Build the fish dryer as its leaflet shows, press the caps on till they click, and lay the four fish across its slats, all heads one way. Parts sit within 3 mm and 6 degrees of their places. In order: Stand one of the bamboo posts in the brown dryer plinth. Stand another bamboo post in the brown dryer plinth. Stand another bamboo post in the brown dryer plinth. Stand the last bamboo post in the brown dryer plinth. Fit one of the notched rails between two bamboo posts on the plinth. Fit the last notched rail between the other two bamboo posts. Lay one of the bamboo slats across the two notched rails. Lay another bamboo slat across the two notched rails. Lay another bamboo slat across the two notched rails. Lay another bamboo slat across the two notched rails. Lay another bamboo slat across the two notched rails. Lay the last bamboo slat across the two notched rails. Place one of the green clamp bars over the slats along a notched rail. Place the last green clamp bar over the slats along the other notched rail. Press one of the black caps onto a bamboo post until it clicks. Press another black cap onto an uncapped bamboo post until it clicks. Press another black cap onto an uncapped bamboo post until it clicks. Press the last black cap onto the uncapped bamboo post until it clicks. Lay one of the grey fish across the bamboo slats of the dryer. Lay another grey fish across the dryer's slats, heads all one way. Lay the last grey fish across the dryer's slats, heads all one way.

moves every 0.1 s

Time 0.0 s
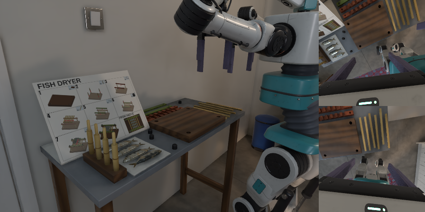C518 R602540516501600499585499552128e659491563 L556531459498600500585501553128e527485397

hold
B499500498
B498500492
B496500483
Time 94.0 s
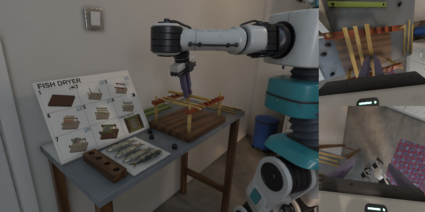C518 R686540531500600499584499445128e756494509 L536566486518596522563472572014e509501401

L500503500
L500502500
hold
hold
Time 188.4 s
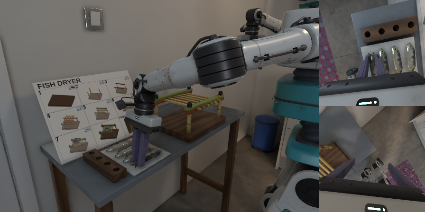C518 R620540536501600499600499505128e689495560 L489601402487598486429501570021e532512351

hold
L500501500500500500495
hold
L500501500500500500495
hold
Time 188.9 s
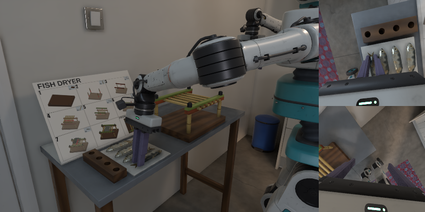C518 R620540536501600499600499505128e689495560 L489601402487598486428501570017e532512351

hold
L500487502
L501474506500501500500
L503474510500506500500
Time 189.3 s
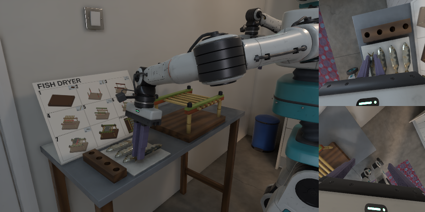C518 R620540536501600499600499505128e689495560 L489594404487598486430501571017e533510350

L505482513500512500500
L507487517500516500500
L508489521500518499500
L509489524500519499500
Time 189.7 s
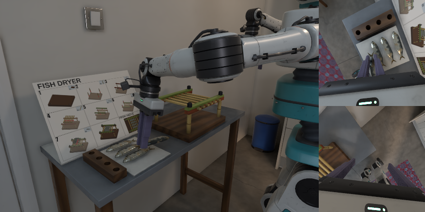C518 R620540536501600499600499505128e689495560 L492588411484598490450501586017e532509351

L510489525500519500500
L511488523500519500500
L511488522500519500500
L510488523501519500500e496495508
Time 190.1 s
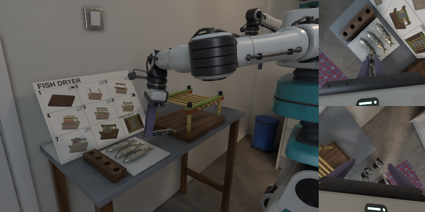C518 R620540536501600499600499505128e689495560 L496583421481598495477501597017e530509354

L510489523500518499500
L509490523500518499500
L508490524500519500505
L509489523500519500500
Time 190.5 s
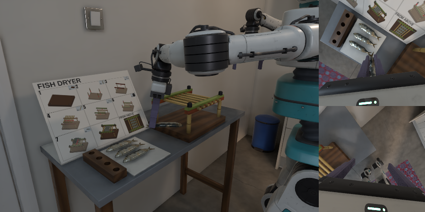C518 R620540536501600499600499505128e689494560 L499578431481598500506501600017e528507359

L510488523500519500500
L511487524501519500500
L511487524501519500500
L511488523500519500500
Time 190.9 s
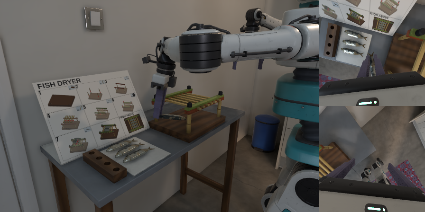C518 R620540536501600499600499505128e689494560 L502573441482598506535501594017e526506364

L512488523500519500500
L511489523500519500500e496494514
L510489523500518500500e496494515
L510489523500518499500e496495516
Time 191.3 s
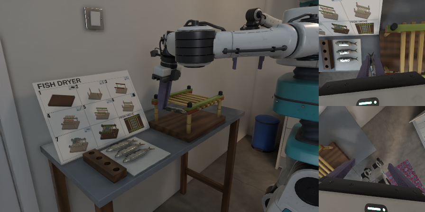C518 R620540536501600499600499505128e689494560 L506568451484598511560501580017e524504371

L511489523500519500500
L511490522500519500500
L512491521500519500500
L512492521500519500500
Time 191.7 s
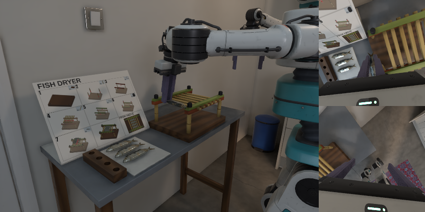C518 R620540536501600499600499505128e689494560 L510564461488598514581501559017e522503378

L512492522500519500500
L513493524501519500500
L514495525501519500500
L513498523500519500500
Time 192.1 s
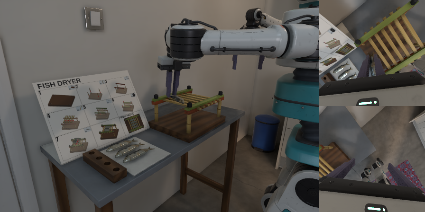C518 R620540536501600499600499505128e689494560 L515561472493598518594501533017e522503387

L511500522500518500500
L511501522500518500500e500498520
L511500521500519500500e501497520
L510499522501519500500
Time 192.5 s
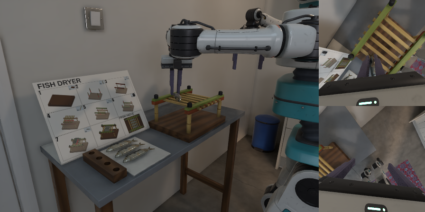C518 R620540536501600499600499505128e689494560 L519561482498598518600501505017e522502396

L510499522501519500500
L511500522500519501500
L512499522500519501500
L513500522500518500500
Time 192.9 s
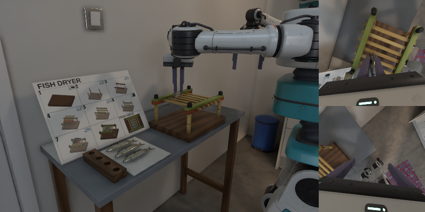C518 R620540536501600499600499505128e689494560 L524561493503598518597501476017e524503406

L513500522500518500500
L512501522501519500500
L511501521501519500500
L510501521500519500500
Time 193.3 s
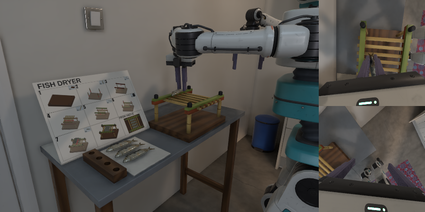C518 R620540536501600499600499505128e689494560 L528561503509598517586501449017e527503417

L511501521500518501500
L510503519501515501500
L508506514501512500500
L505506508500507500500e505498508
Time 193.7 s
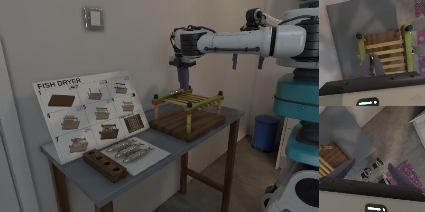C518 R620540536501600499600499505128e689494560 L532563511513598515573501432017e532504427

L502505503e502497503
L499504500e500502500
L500503499e499502499
L500502499
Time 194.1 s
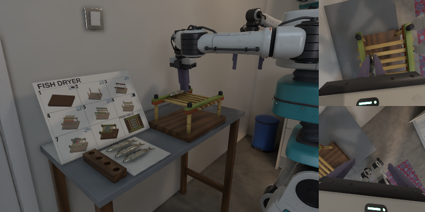C518 R620540536501600499600499505128e689495560 L533565511512598515573501431017e532504428

hold
hold
hold
L500503500500502500500
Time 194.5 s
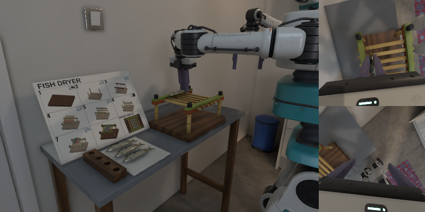C518 R620540536501600499600499505128e688495560 L533565511512598514572501431017e532504428

L501506500501504500500
L501508500
L500509500500501500514
L500507500500500500511
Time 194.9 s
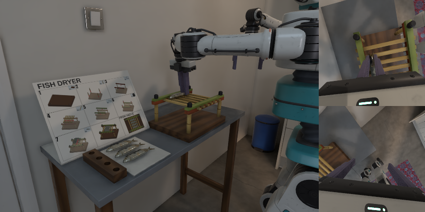C518 R620540536501600499600499505128e688495560 L533569512513598515570502429018e532506427

hold
L499500499500500500500
hold
L500500500
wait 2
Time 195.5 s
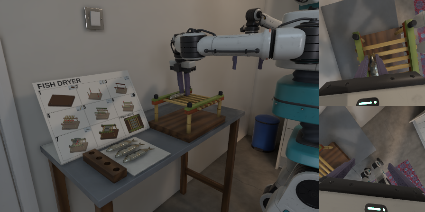C518 R620540536501600499600499505128e688495560 L533569511513598515570502429028e532506427

hold
hold
L500486500
L498474496500500500504
L490476482
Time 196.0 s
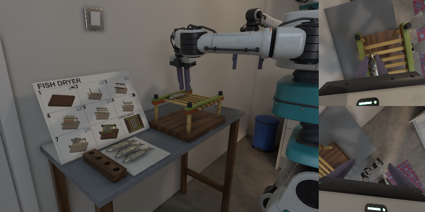C518 R620540537501600499600499505128e688495560 L532562510513598515570502429028e531504427

L481487465500499500500
L476500455e481501455
L476510451499499499500e483503452
L476513451499499499500
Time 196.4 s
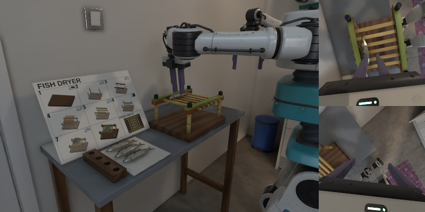C518 R620540536501600499600500505128e688495560 L522563490512598515571502430032e524503408

L476514452499499500500
L475516454499499500500
L474519456
L474521457499499500500
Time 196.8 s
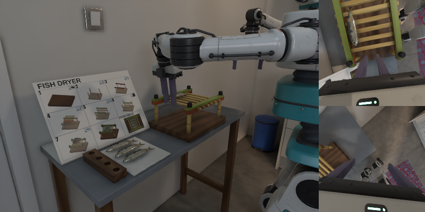C518 R620540536501600499600500505128e688495560 L511570470512598515572502431032e522508389

L476522457e502505463
L479523456500499500500e504503462
L479523455500498500500
L479524456
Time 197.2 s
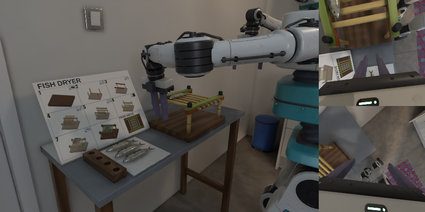C518 R620540536501600499600500505128e688495560 L502580450512598515574502433032e524510372

L478524458499499500500
L478525456499499500500
L479525455
L481521463500499500500
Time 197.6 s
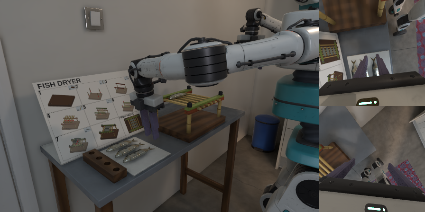C518 R620540536501600499600500505128e688495560 L493591430512598515575501433032e528513360

L485516476
L492508489
L497503497
hold
L500500500
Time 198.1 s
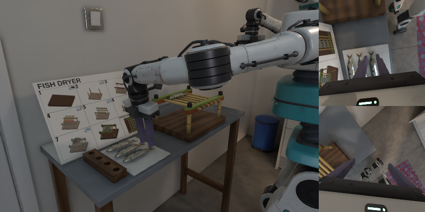C518 R620540536501600499600499505128e688495560 L490594426512598515575501434032e529514358

L500501500
L500506501
L500513503
L499517502499500500500
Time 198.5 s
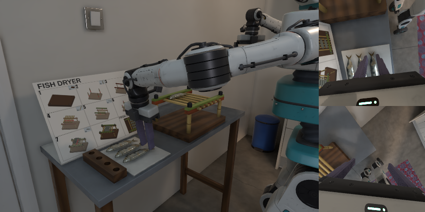C518 R620540536501600499600499505128e688495560 L489598427512598515575501434032e529515359

L499517501
L500510501
L500503500
L500503500500500500495
hold
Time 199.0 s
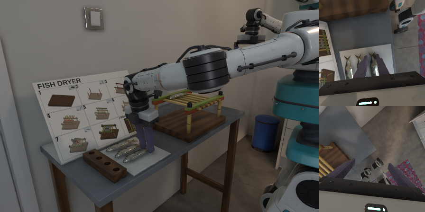C518 R620540536501600499600500505128e688495560 L489601427511598514575501434032e529517360

hold
hold
L500503500500500500495
hold
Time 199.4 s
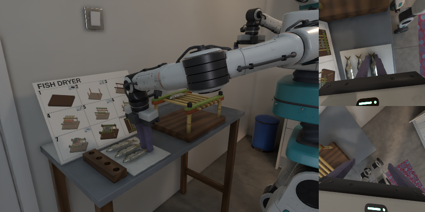C518 R620540536501600499600499505128e688495560 L489601427511598514575501434023e528517360

L500503499500500499495
Le499496501
L500503499500500500495
hold
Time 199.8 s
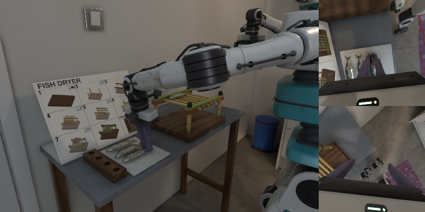C518 R620540536501600499600499505128e688495560 L489601427511598515575501434017e528515360

hold
hold
L502491501499500500495
L506479504
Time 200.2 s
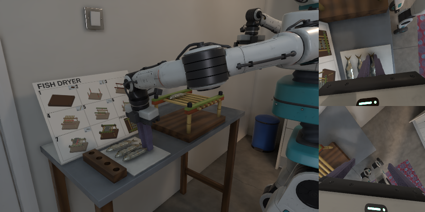C518 R620540536501600499600499505128e688496560 L490598428511598514575501434016e528515360

L516470515
L527470526
L532471533500499499500
L533474535500499499500
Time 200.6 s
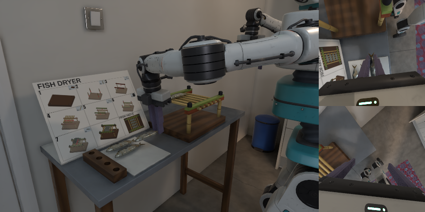C518 R620540536501600499600499505128e688495560 L501586439511598514576501435016e527512361

L532474532
L532472529
L532471529e494490519
L531472531500499500500e494490522
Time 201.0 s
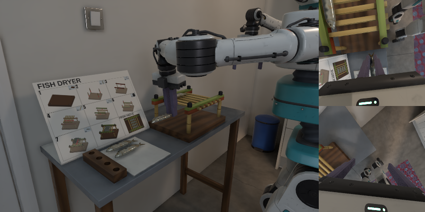C518 R620539536501600499600499505128e688495560 L515573453511598514576501435016e525509369

L533475532e494492526
L536478532e494491530
Re500501500 L538483533500499499500
L538487535e498497537
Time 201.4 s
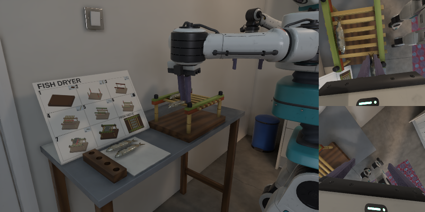C518 R620539537501600499600499505128e688496560 L531564468511598514577501436016e522505382

L537492536e499499540
L535497537
L535497537
L537498535501499500500
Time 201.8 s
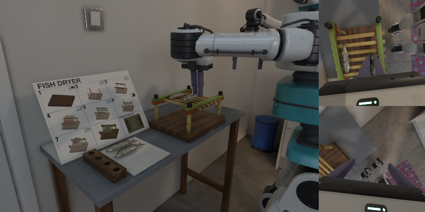C518 R620540537501600499600499505128e688496560 L547563484511598514577500436016e523504401

L531503529
L522507521
L511507511
L503504503
